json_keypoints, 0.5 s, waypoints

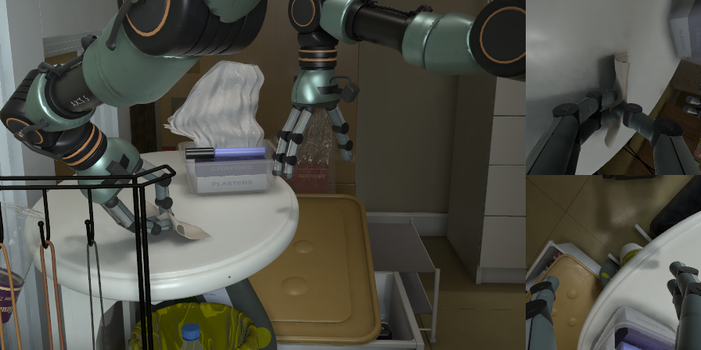R 559 -154 722, 0 0 -100, 0 100 0, 126, tips 0 -75 146, 12 74 147, -12 74 147. L 603 115 676, 0 -67 -74, 0 -74 67, 0, tips 0 8 145, 12 -3 147, -12 -4 146. Camera -133 576 973, 72 -64 -27, -67 -75 0
{"right": {"points": [559.7, -154.2, 842.1, 559.5, -227.3, 722.1, 559.4, -81.2, 722.1], "thumb": [0.0, -74.9, 145.6], "index": [11.5, 73.6, 146.7], "middle": [-11.5, 73.6, 146.7]}, "left": {"points": [603.4, 195.6, 764.8, 603.0, 107.5, 682.7, 603.0, 122.3, 669.2], "thumb": [0.0, 8.3, 145.0], "index": [11.5, -3.4, 146.7], "middle": [-11.5, -3.6, 146.2]}}

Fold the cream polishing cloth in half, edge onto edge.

{"right": {"points": [559.7, -154.3, 842.0, 559.6, -227.4, 722.0, 559.5, -81.3, 722.0]}, "left": {"points": [603.1, 185.3, 787.5, 602.2, 101.8, 699.0, 602.6, 135.1, 676.7], "thumb": [0.0, 25.3, 145.0], "index": [11.5, -23.0, 146.6], "middle": [-11.5, -23.7, 146.2]}}
